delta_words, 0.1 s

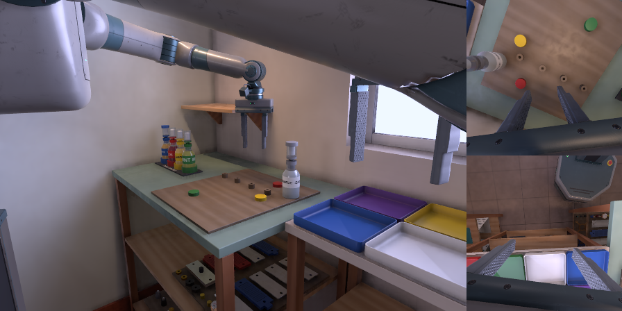R 243 122 441, 0 100 0, -43 0 90, 128. L 72 211 1061, 0 100 2, -95 -1 32, 58. Base. Camera 374, -1 23 97, 100 3 0

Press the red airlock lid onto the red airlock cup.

R right 0 tipaway 0 L right 57 down 32 near 18 tipnear 1 cw 2 B500500500
